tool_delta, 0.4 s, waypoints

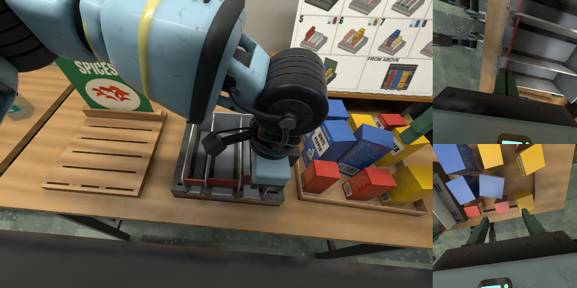R 364 243 187, 0 100 0, 100 0 -9, 70. L 78 338 158, 0 100 0, 8 0 100, 2. Base. Camera 1276, 0 81 58, 100 0 0

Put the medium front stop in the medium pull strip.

R500500500 L500501511500500500498 B500500500
